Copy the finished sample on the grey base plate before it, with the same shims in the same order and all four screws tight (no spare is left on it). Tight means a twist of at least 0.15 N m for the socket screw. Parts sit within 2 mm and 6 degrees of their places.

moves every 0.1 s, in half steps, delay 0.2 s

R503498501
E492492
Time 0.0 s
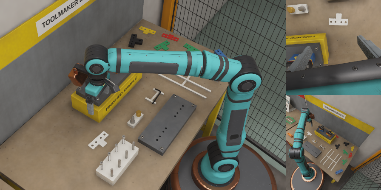C549 R470769464499600500458500409110

E474475
E458460
E458459
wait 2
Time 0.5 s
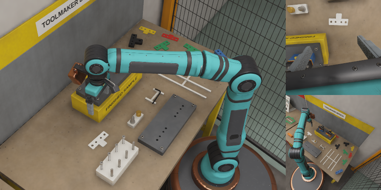C549 R470769464500600500458500409110

hold
hold
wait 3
E507507
E528529
E557557
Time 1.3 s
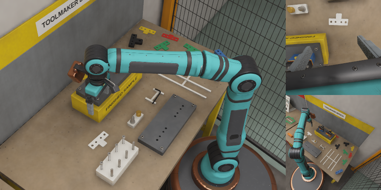C549 R470769464500600500458500409110

E579579
E581581
E560560
hold
hold
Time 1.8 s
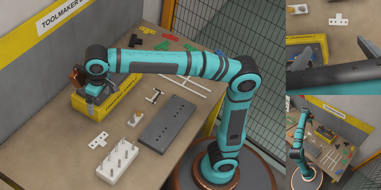C549 R470769464500600500458500409110

hold
hold
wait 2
R510500498500500500460
R519506493500502500460
R534514484500504500460
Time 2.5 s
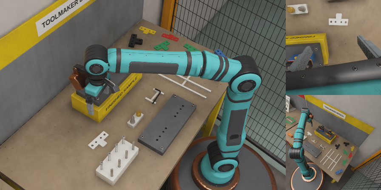C549 R470769464500600500458500409110

R546520476500506500460
R558528468500506500471
R568536462498508501500
R578542459498508501500
R582544458500510500500
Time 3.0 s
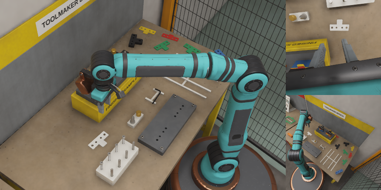C549 R477773460500600500455500411040

R577542457500510500500
R570538457500508500500
R563530462498508501500
R555526468
R547518474500506500500
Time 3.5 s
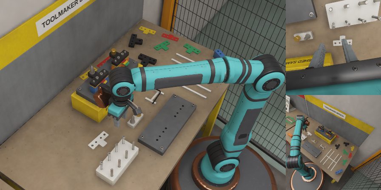C549 R493783450499600500449500414040

R541516482500504500500
R530510488
R522506493
R511502495
hold
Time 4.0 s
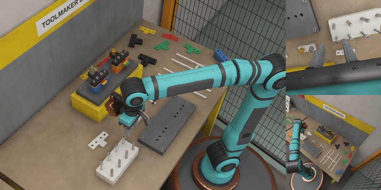C549 R503787445499600500446500416040

R504498500
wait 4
R503496501
hold
hold
hold
R505506497500502500484
R506516494
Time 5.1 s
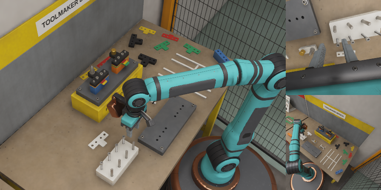C549 R505788444499600500446499416040

R508532490
R507544488
R507544486
R507538486
R508526490
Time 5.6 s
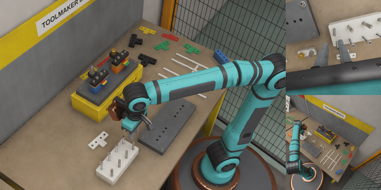C549 R505793443499600500445500416024

R507516496
R506506498
R504502499
hold
hold
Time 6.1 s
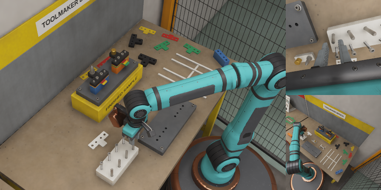C549 R506799441499600500445500416024

hold
R503506501
R503514501
R501522502
R500526500
R498528501
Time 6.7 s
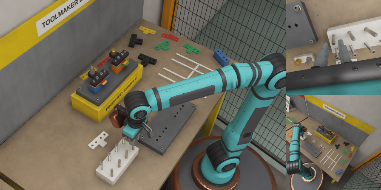C549 R506801441499600500445500416024

R500528500
R501522502
R504516502
hold
hold
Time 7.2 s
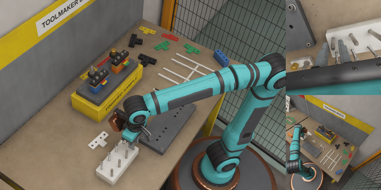C549 R506807441499600500445500416024

hold
R501498502500500500476
hold
hold
hold
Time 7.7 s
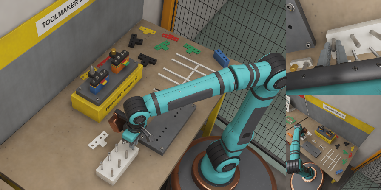C549 R506808441499600500445500416010

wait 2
R503488501
R501476502
R503458501
R504444499
R507430500
R515426505
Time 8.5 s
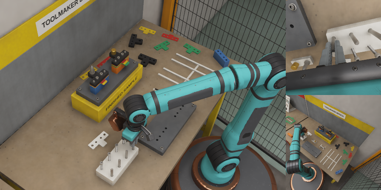C549 R506805441499600500445500416009

R533440517
R553462530
R568484539
R576496543
R579500544
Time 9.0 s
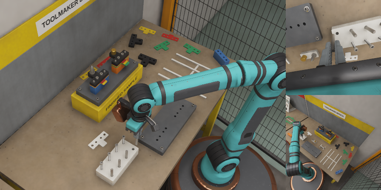C549 R511792443499600500445499416009

R578500542
R573502538
R561506532
R542518520
R522526512
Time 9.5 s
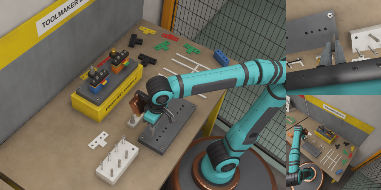C549 R527792453499600500445499416009

R508526505
R503518501
hold
R502502499
hold
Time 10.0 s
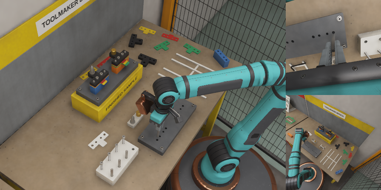C549 R532797456499600500445500416009

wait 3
R502500499
R502504499
R500508500
R500508500
R500508500
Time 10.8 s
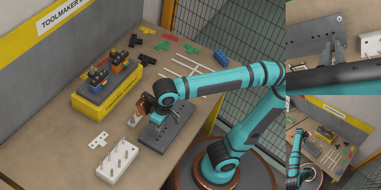C549 R532798456499600500445500416009

R502508499
R502508499
R502508499
R503508501
R503508501
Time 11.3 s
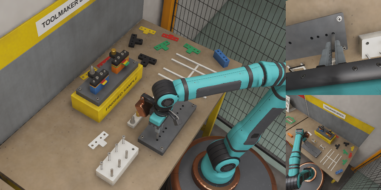C549 R532800456499600500445500416009

R504508499
R503508498
R503508498
R502508499
R502508499
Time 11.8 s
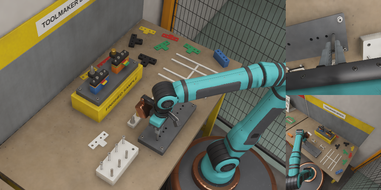C549 R532803456499600500445500416009

R502508499
R502508499
R503508501
R503510501
R503510501
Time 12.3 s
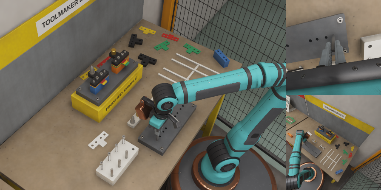C549 R532805456500600500445500416009

R502510499
R502510499
R503508498
R502498499
hold
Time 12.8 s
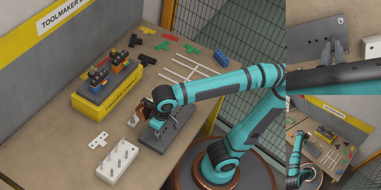C549 R532807456499600500445500416009

hold
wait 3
R503500498
R503502498
R503504498
hold
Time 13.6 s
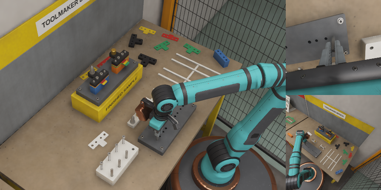C549 R532807456499600500445500416009

R502506499
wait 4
R502502499500500500515
R503500501
hold
R503496501
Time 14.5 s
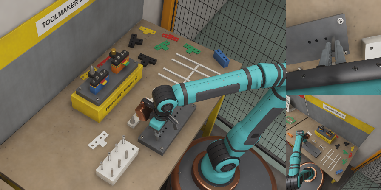C549 R532807456499600500445500416019

R502496499
hold
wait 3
R503486501
R503474501
R503456501
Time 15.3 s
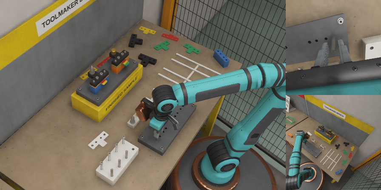C549 R532807456499600500445500416024

R498446497500498500500
R478440485
R459442470
R440460451
R429482438
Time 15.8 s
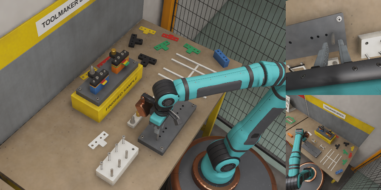C549 R531798455499600500446499416024

R422494434
R417498434
R417496434
R422498434
R430510438
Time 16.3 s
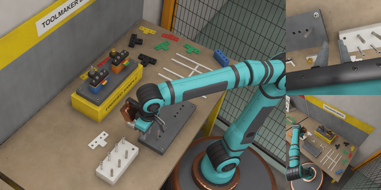C549 R515793443499600500446500416024

R439526446
R461546465
R483556485
R498556497
R504548502
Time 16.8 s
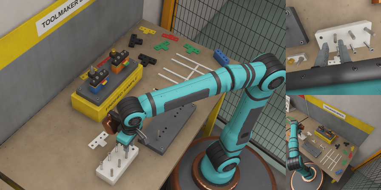C549 R500798430500600501446500416024

R504534502
R504522502
hold
R504502502
hold
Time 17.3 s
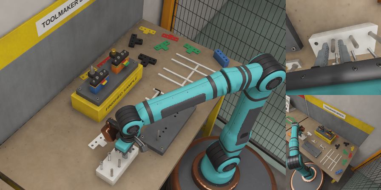C549 R500808430499600500446500416024

hold
hold
R497496502
R493496504
hold
R499496503
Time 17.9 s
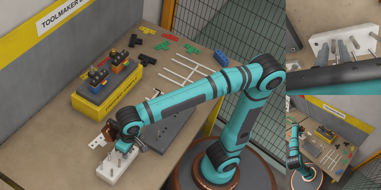C549 R500808430499600500446500416024

hold
hold
hold
R503498501500500500476
hold
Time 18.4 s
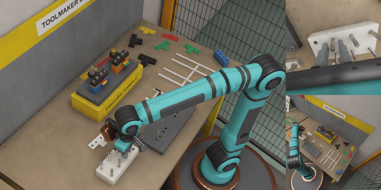C549 R499808430499600500446500416024

hold
hold
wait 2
R503486501
R503474501
R501454502
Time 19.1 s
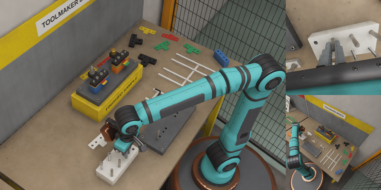C549 R499808430499600500446500416009

R501440502
R498422501
R500408500
R508402509
R523404521
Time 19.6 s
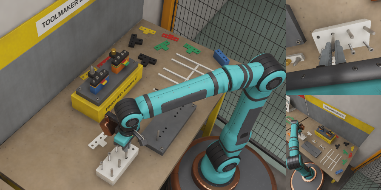C549 R499796430499600500446500416009

R549432542
R570462562
R587486573
R592492576
R590494578
